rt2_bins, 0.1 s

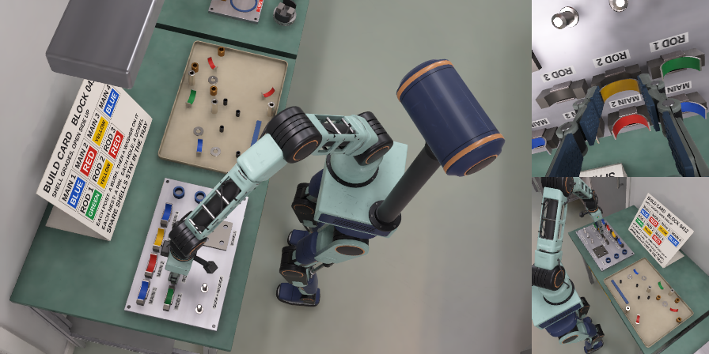R 437 377 80, 13 1 -99, 0 100 1, 45. Base. Camera 256 789 1641, 0 -43 -90, -97 -21 10

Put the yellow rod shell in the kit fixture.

0 128 128 128 128 128 128 188 128 128 128
